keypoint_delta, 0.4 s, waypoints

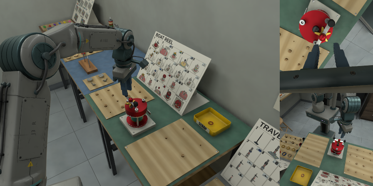R -81 525 709, 0 100 0, -41 -1 -91, 29. Camera 731, -3 61 79, 100 5 0

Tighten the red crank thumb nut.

R466450481463500500537500497
